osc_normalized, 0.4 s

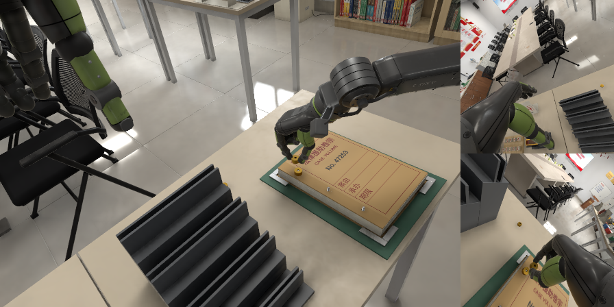R 491 -330 84, 1 -1 -100, 100 -2 1, 5, tips 15 32 124, 16 58 125, 7 45 62, -10 43 56, -22 42 51. L 514 29 450, 0 0 -100, -100 0 0, 96, tips 15 12 123, 21 -106 124, 4 -106 125, -13 -107 122, -28 -104 102. Camera 270 132 567, 49 -57 -66, -83 -53 -16

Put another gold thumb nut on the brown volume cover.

[-0.323, 0.085, -0.030, 0.004, -0.003, 0.109, 1.00, 0.000, 0.000, 0.000, 0.000, 0.000, 0.000, 0.000, 0.000, 0.000, 0.000, 0.000, 0.000, 0.000, 0.000, 0.000, 0.000, 0.000, 0.000, 0.000, 0.000, 0.000, -1.00, 0.000, 0.000, 0.000, 0.000, 0.000, 0.000, 0.000, 0.000, 0.000, 0.000, 0.000, 0.000, 0.000, 0.000, 0.000]
